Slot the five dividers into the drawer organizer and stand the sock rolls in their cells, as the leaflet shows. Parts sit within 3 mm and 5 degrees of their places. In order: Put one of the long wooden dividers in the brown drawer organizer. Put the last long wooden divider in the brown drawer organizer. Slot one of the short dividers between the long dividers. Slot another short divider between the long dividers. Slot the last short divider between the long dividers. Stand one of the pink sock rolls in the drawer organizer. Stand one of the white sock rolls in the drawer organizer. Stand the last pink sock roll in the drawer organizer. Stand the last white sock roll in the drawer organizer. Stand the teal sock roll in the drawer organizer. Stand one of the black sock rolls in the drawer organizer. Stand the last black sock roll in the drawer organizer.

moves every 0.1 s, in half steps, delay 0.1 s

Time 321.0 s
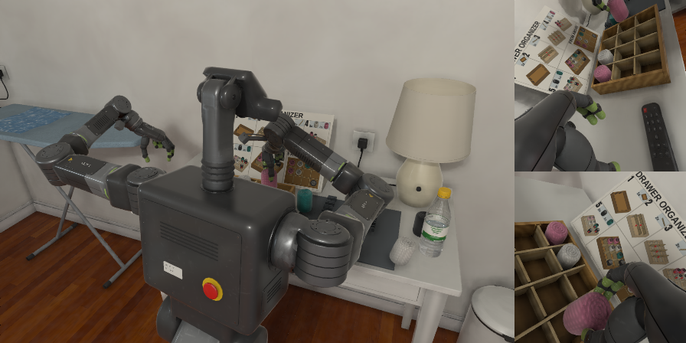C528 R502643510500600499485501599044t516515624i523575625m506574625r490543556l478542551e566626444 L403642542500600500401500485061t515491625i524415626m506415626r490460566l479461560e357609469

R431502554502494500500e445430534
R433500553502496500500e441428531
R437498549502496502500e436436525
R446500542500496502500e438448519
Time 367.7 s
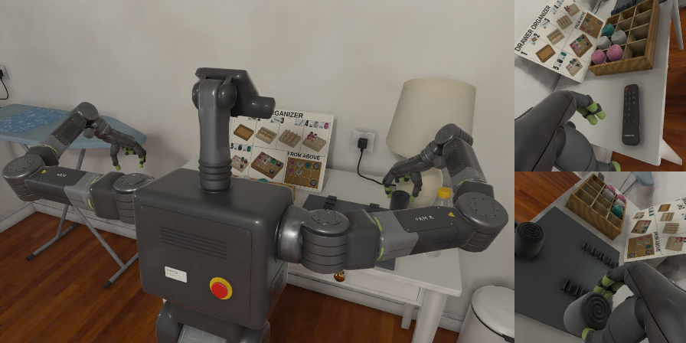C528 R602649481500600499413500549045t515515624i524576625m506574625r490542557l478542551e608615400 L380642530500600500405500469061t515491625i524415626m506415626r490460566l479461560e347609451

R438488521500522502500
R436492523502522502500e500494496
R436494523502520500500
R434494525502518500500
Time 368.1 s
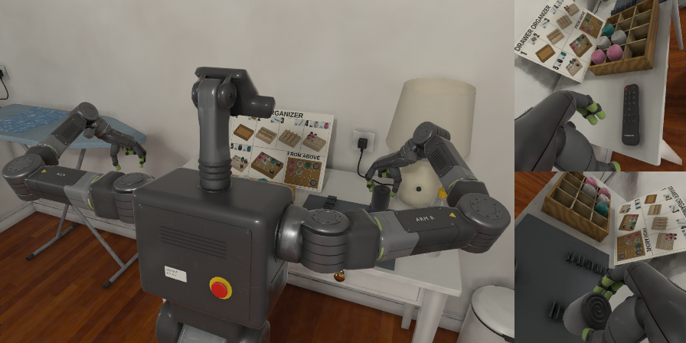C528 R589647487500600500422500563045t515515624i524576625m506574625r490542557l478542551e608614399 L380642530500600500405500469061t515491625i524415626m506415626r490460566l479461560e347609451

R433498527500518500500
R431496530500520502500
R431496532500520502500
R433496531502518500500e493490531
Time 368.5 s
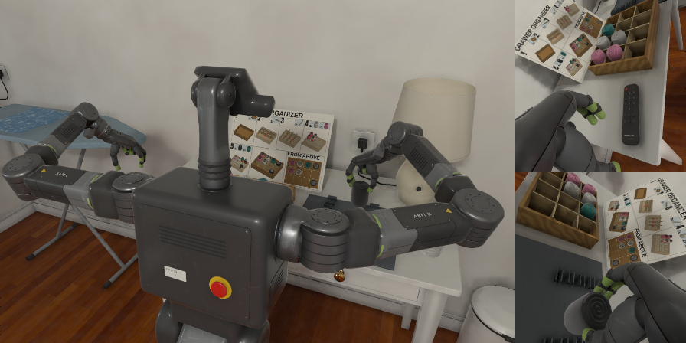C528 R574647493500600499432500573045t515515624i524576625m506574625r490542557l478542551e607614402 L380642530500600500405500469061t515491625i524415626m506415626r490460566l479461560e347608451

R433496531502518500500
R433496531500520500500
R431496532500520500500
R431496532502520500500
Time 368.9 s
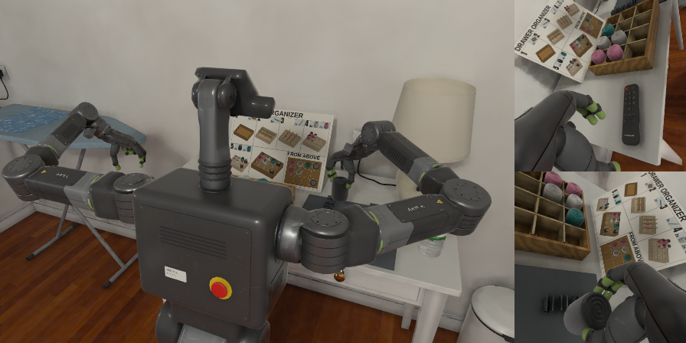C528 R559647500500600499443501582045t515515624i524576625m506574625r490542557l478542551e605612410 L380642530500600500405501469061t515491625i524415626m506415626r490460566l479461560e347609451

R433496533502518500500t500512499i500494499m500495499r500501499l500500499
R435498533500514500500e474488553
R435498535500510502500
R436498537502508502500
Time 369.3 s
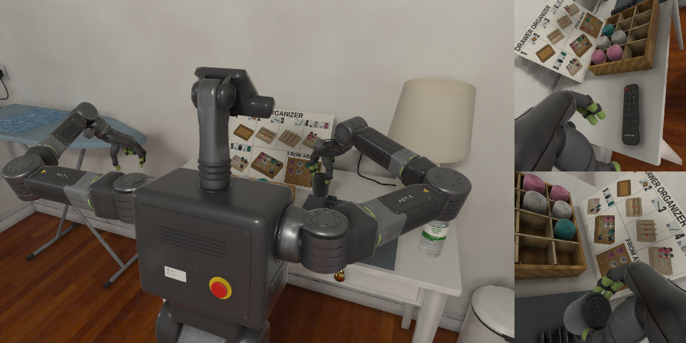C528 R545646508500600499453501588045t515515624i524576625m506574625r490543556l478542551e600611421 L380642530500600500405500469061t515491625i524415626m506415626r490460566l479461560e347609451

R437500535502506500500
R435500535500506500500
R435500533500508500500e458488555
R437500533502508500500
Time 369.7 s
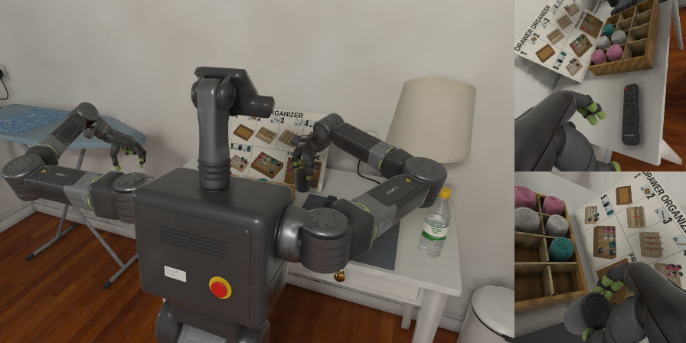C528 R531647516500600499457501590045t515515624i524576625m506574625r490543556l478542551e593610433 L380642530500600500405500469061t515491625i524415626m506415626r490460566l479461560e347609451

R439500533502506500500
R445504528500504500500
R448508524500504500500
R462510516
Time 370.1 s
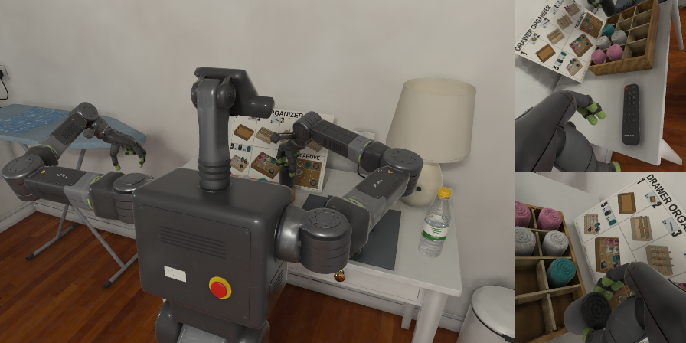C528 R518648523500600499461501592045t515515624i524576625m506574625r490543556l478542551e583608443 L380642530500600500405500469061t515491625i524415626m506415626r490460566l479461560e347609451

R475510509
R490504503
hold
hold
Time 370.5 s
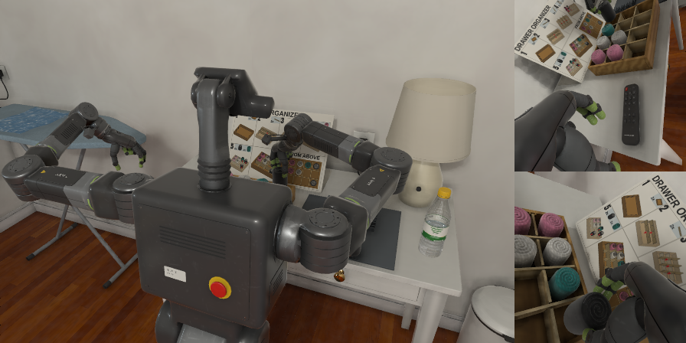C528 R514650525500600499462501592045t515515624i524576625m506574625r490543556l478542551e579609447 L380642530500600500405500469061t515491625i524415626m506415626r490460566l479461560e347609451

R500498498
R500498498
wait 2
R502502496
R504510496
R504518496t502512498i499494499
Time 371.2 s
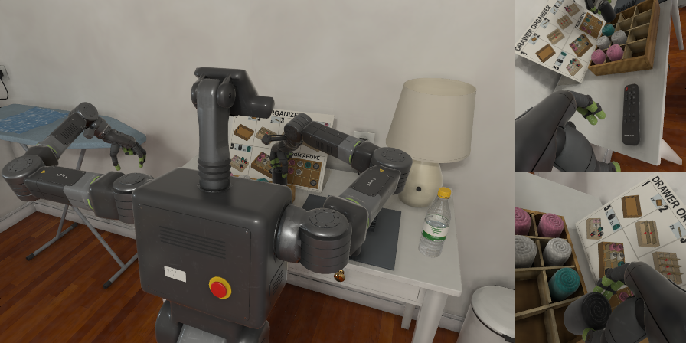C528 R514650525500600499462500592045t515515624i524576625m506574625r490543556l478542551e579610447 L380642530500600500405500469061t515491625i524415626m506415626r490460566l479461560e347609451

R504524496
R502526496e502508498
R502524498
R502524498
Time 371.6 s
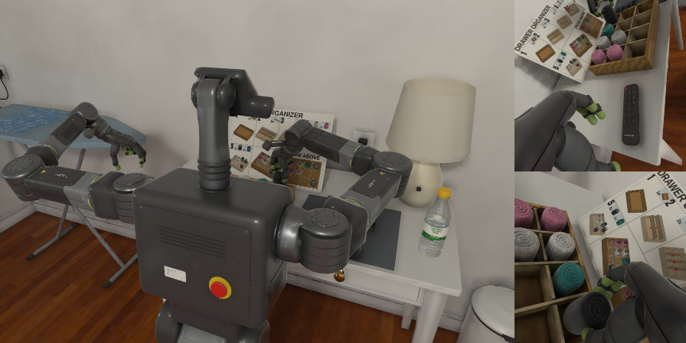C528 R514655525500600499462501592045t516515624i524576625m506574625r490543556l478542551e579612447 L380642530500600500405500469061t515491625i524415626m506415626r490460566l479461560e347609451

R502526498
R502524498
R500518498
R500514496
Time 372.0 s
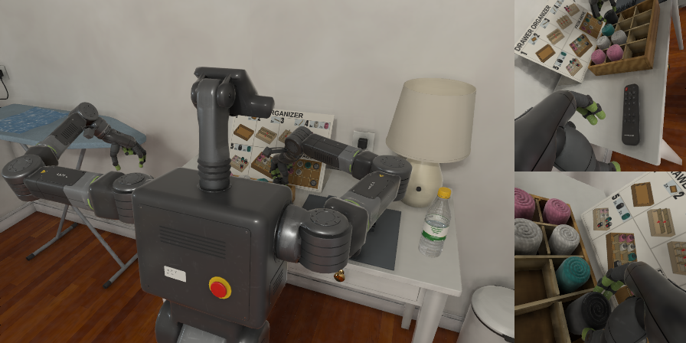C528 R514661525500600499462501592045t516515624i524576625m506574625r490543556l478542551e579615447 L380642530500600500405500469061t515491625i524415626m506415626r490460566l479461560e347609451

R500508498
R502504498
hold
hold
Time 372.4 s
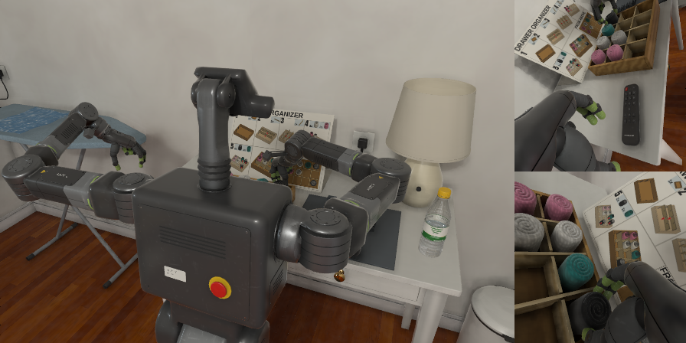C528 R514664525500600499462501592045t516515624i524576625m506574625r490543556l478542551e579616447 L380642530500600500405500469061t515491625i524415626m506415626r490460566l479461560e347609451

R502496498
hold
R502498500
R502500500
R500502500t500512499
R500502498
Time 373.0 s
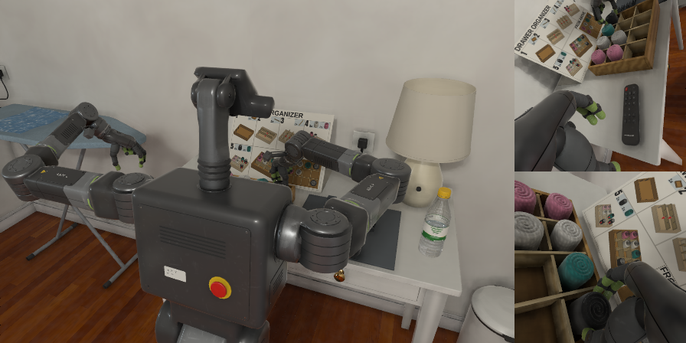C528 R514664525500600499462501592045t516515624i524576625m506574625r490543556l478542551e579616447 L380642530500600500405500469061t515491625i524415626m506415626r490460566l479461560e347609451

R502502498
R502502496
hold
R500500498
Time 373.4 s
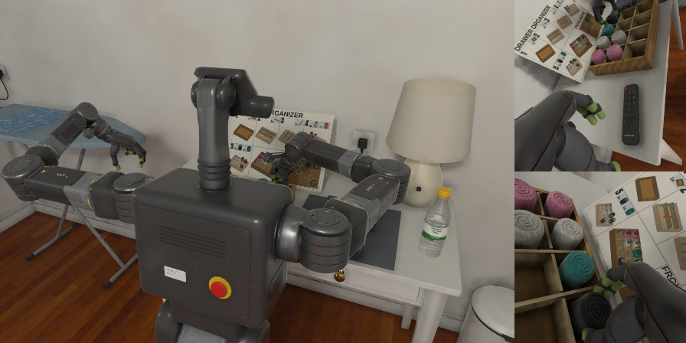C528 R514665525500600499462501592045t515515624i524576625m506574625r490543556l478542551e579617447 L380642530500600500405500469061t515491625i524415626m506415626r490460566l479461560e347609451

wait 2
Rt500509499i499495500m500496500
Rt500503500i500498500m500499500
Rt500499500i500501500m500501500
Rt500499500
Rt500498500i500502500m500502500
Rt500498500i500503500m500503500
Rt500495500i500506500m500507500r500499501l500499501
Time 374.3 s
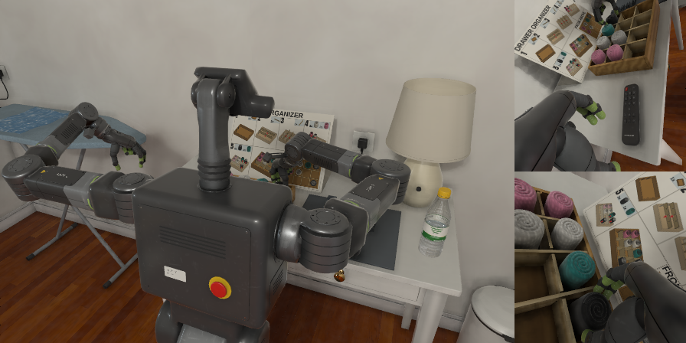C528 R514665525500600499462501592049t515513625i524578625m506577626r490543556l478542551e579617447 L380642530500600500405500469061t515491625i524415626m506415626r490460566l479461560e347609451

Rt500497500m500507500r500499502l501497503
Rr500498506l500499504
Rr500499504l501499503
Rl501499505
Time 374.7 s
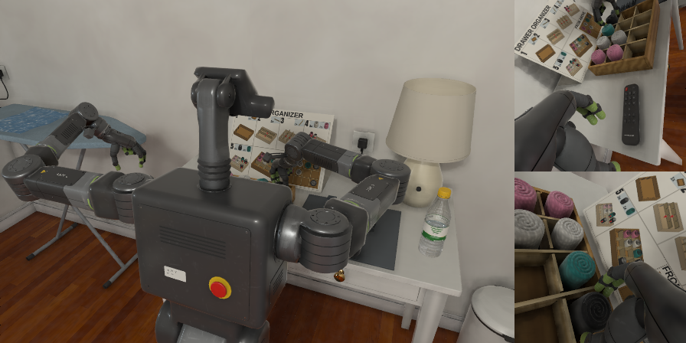C528 R514665525500600499462501592059t515510625i524583625m506584626r490541560l478540554e579617447 L380642530500600500405500469061t515491625i524415626m506415626r490460566l479461560e347609451

Rr500500502l501499504
Rl500500503
Rr500500502
Rr500500502l500500501
R502494498r500500502
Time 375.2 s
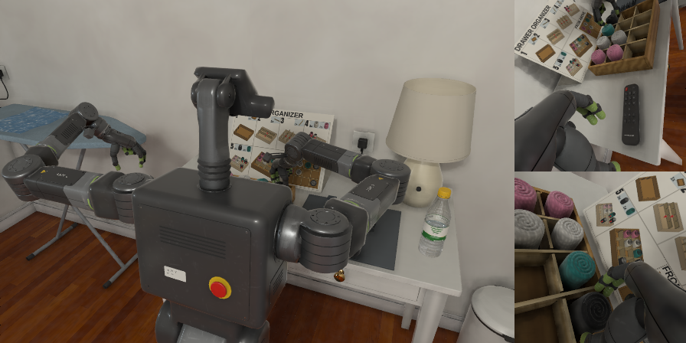C528 R514665525500600499462501592059t515509625i524583625m506584626r490541563l479539559e579617447 L380642530500600500405500469061t515491625i524415626m506415626r490460566l479461560e347609451

R502480498r500500502
R502466496l500500501
R500458496
R500460498
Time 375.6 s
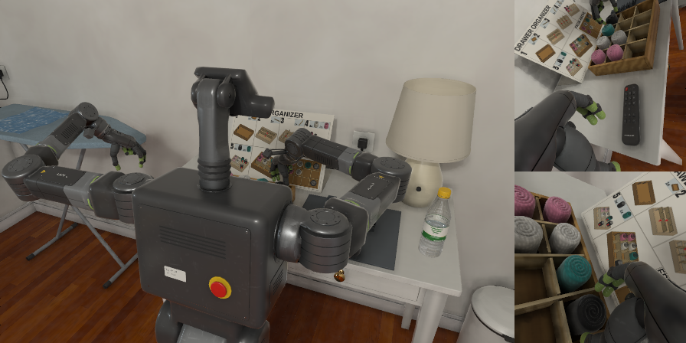C528 R514661525500600499462500592059t515509625i524583625m506584626r490541565l479539560e579616447 L380642530500600500405500469061t515491625i524415626m506415626r490460566l479461560e347609451

R500474498
R502490498
hold
hold
R515486486t500495500i500506500m500506500e513488491
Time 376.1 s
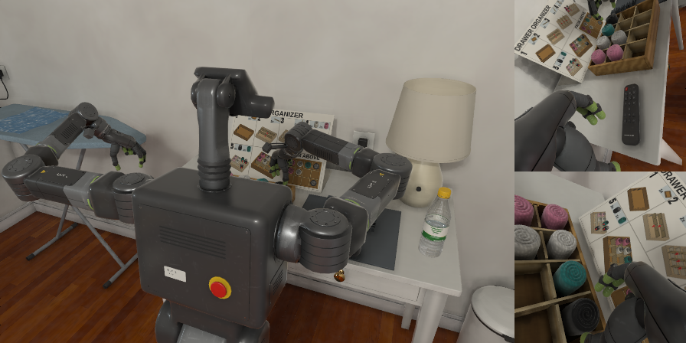C528 R514657525500600499462501592059t515509625i524583625m506584626r490541565l478539560e579613447 L380642530500600500405500469061t515491625i524415626m506415626r490460566l479461560e347609451

R529476471t500492500i500508500m500508500
R545474451r500499501
R554476438t500497500
R559484431500498500500
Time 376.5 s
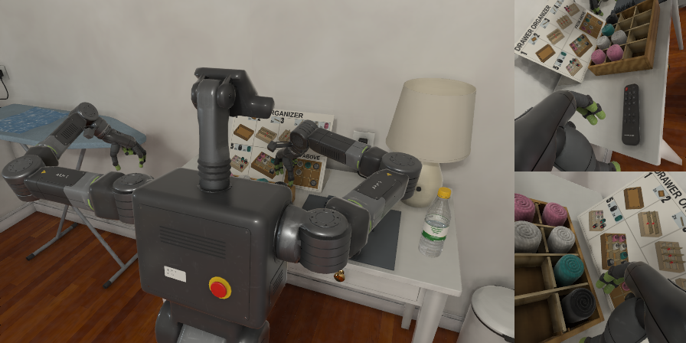C528 R519653520500600500462500592073t515503625i524591625m506591626r490540566l478539560e585611442 L380642530500600500405501469061t515491625i524415626m506415626r490460566l479461560e347609451

R557494427e553496432
R556500424
R556498420500498500500
R553498418
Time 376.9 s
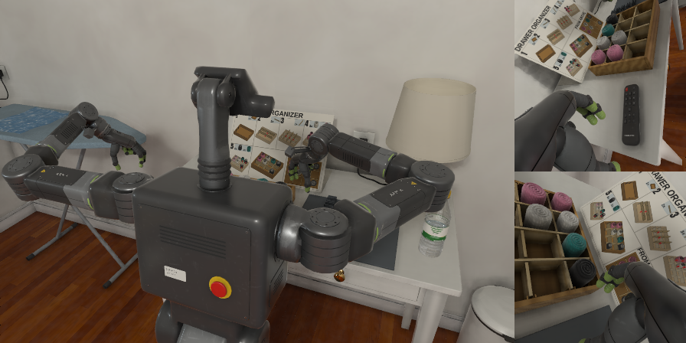C528 R531651505500600500461500592074t515502625i524591625m506592626r490540566l478539560e597610427 L380642530500600500405501469061t515491625i524415626m506415626r490460566l479461560e346609451

R553498416498498500500
R553500416498498500500
R551500416498496500500
R551498418
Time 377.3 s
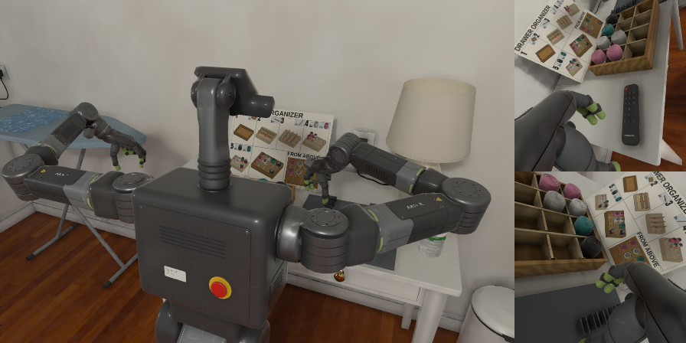C528 R542652487500600500460500592074t515502625i524591625m506592626r490540566l478539560e606612408 L380642530500600500405501469061t515491625i524415626m506415626r490460566l479461560e347609451

R551498418
R552498420500498500500
R552502422
R549510430
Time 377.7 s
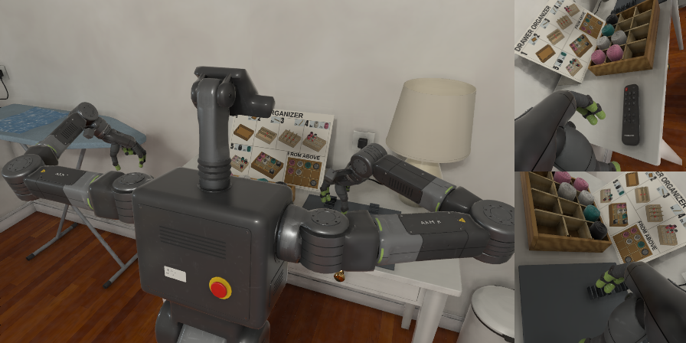C528 R553651470500600500458500591074t515502625i524591625m506592626r490540566l478539560e610612385 L380642529501600500405501469061t515491625i524415626m506415626r490460566l479461560e347609451

R544520441
R533520456
R523516471
R513508487
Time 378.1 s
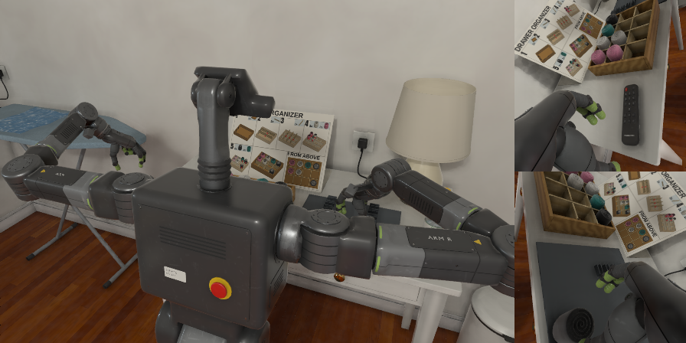C528 R562655457500600500458500591074t515502625i524591625m506592626r490540566l478539560e608611366 L380642529500600500405501469061t515491625i524415626m506415626r490460566l479461560e347609451

R506502495
hold
hold
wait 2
R500500502
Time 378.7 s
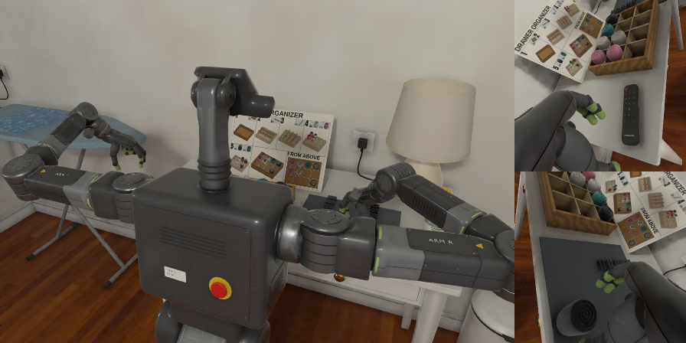C528 R563656456500600500458500591074t515502625i524591625m506592626r490540566l478539560e607611364 L380642529500600500405501469061t515491625i524415626m506415626r490460566l479461560e347609451

hold
hold
hold
R502508500
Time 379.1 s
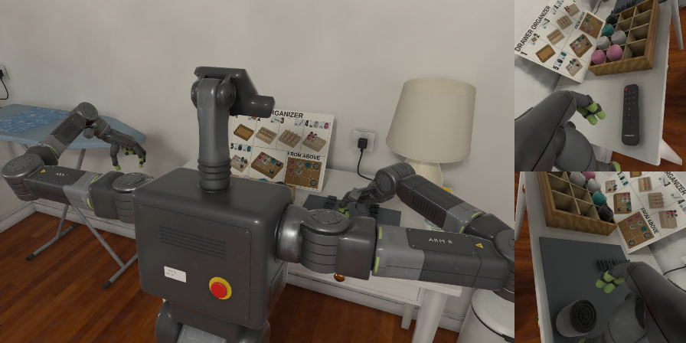C528 R563656456500600500458500591074t515502625i524591625m506592626r490540566l478539560e608611364 L380642529500600500405501469061t515491625i524415626m506415626r490460566l479461560e347609451

R502518498
R500524498
R500522498
R500522498
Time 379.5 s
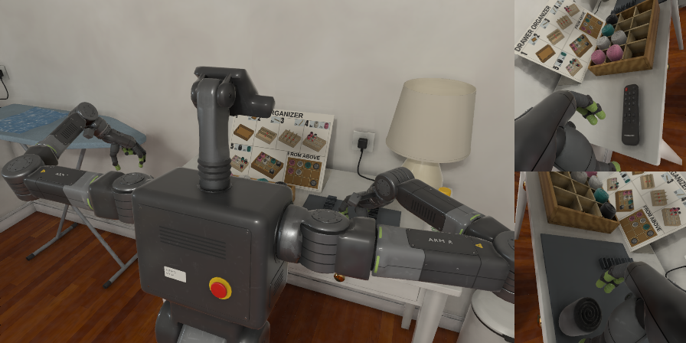C528 R563660456500600500458500591074t515502625i524591625m506592626r490540566l478539560e608611364 L380642529500600500405501469061t515491625i524415626m506415626r490460566l479461560e347609451

R502522500
R502520500
R502520500
hold
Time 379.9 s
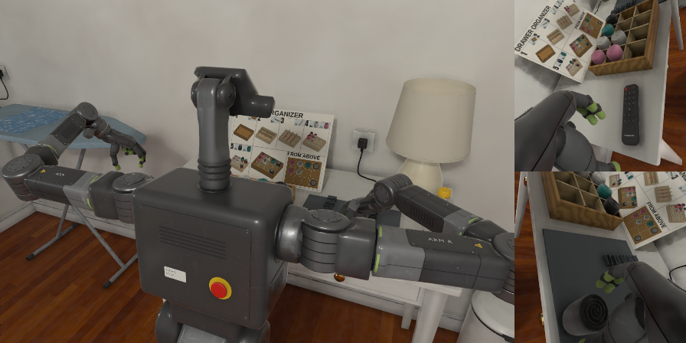C528 R563664456500600500458500591074t515502625i524591625m506592626r490540566l478539560e608612364 L380642529500600500405501469061t515491625i524415626m506415626r490460566l479461560e347609451

R500504500
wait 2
Rt500502500i500497500m500497500
Rt500507500i500492500m500492500
Rt500511500i500488500m500488500
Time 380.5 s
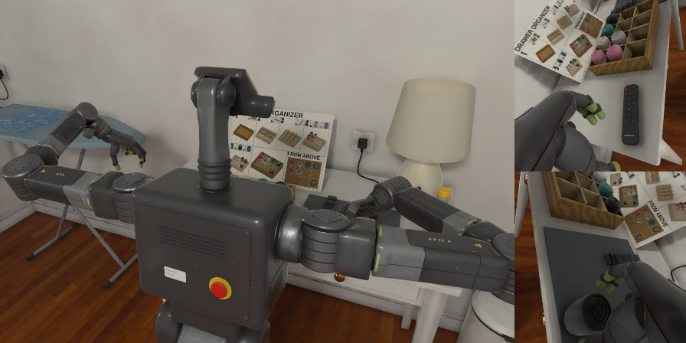C528 R563666456500600500458500591073t515502625i524590625m506591626r490540566l478539560e608612364 L380642529500600500405501469061t515491625i524415626m506415626r490460566l479461560e347609451

Rt500511500i500488500m500488500
Rt500510500i500494500m500489500
Rt500508500i500495500m500494500
Rt500500499i499498500m500499500
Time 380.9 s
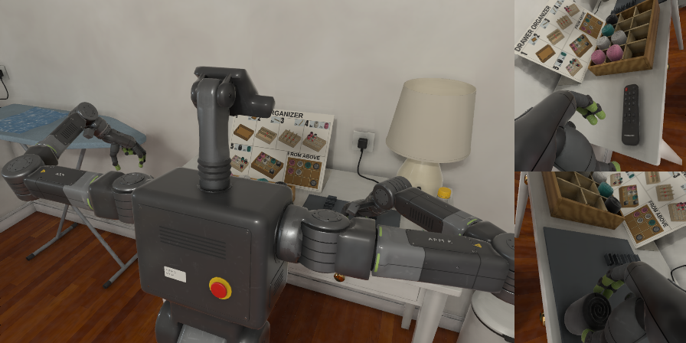C528 R563666456500600500458500591047t515514625i524577625m506577626r490540566l478539560e608612364 L380642529500600500405501469061t515491625i524415626m506415626r490460566l479461560e347609451

Rt501504499i499497499m500498498r500501498l501500498
Rt501509499i499495499m500495498r500500497
Rt501510499r500500497l501500497
Rt500512499i500494500m500494499r500500497
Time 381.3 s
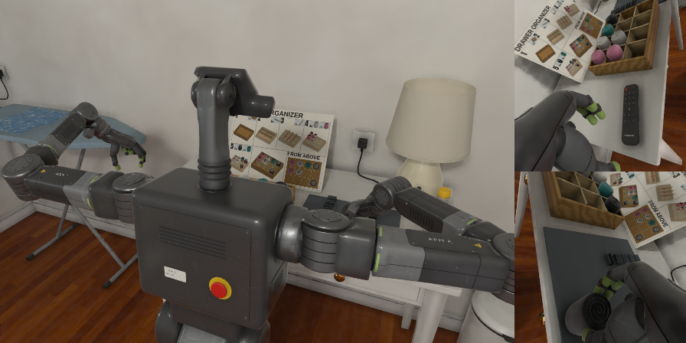C528 R563666456500600500458500591046t515515624i524576625m506575625r490540565l479539558e608612364 L380642529500600500405501469061t515491625i524415626m506415626r490460566l479461560e347609451

Rr500500497l501500497
Ri499493499r500500497
Rr500500497l500500498
Ri499494499r500500497l500500498
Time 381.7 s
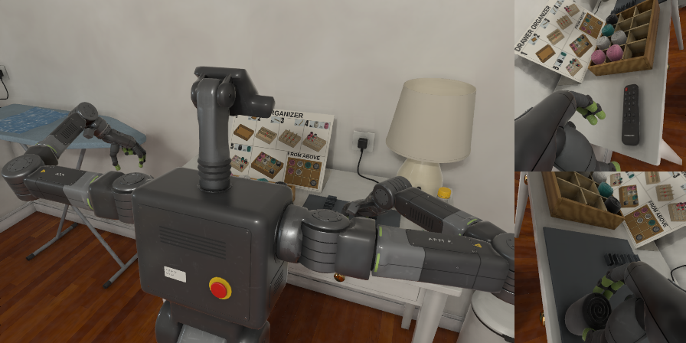C528 R563666456500600500458500591045t515515624i524575626m506575625r491540561l480539555e608612364 L380642529500600500405501469061t515491625i524415626m506415626r490460566l479461560e347609451

hold
Rr499501498l500501498
hold
hold
R502482500r500501499l500501499
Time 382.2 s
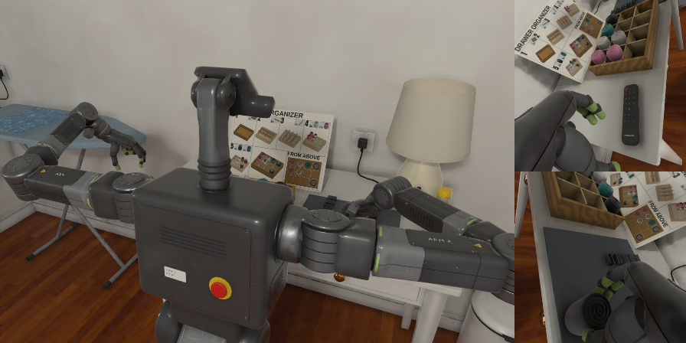C528 R563666456500600500458500591045t515515624i524575625m506575625r490541557l479540552e608612364 L380642529500600500405501469061t515491625i524415626m506415626r490460566l479461560e347609451

R498462500
R489446505
R477440515r500502499l500501499
R459444527e510490559
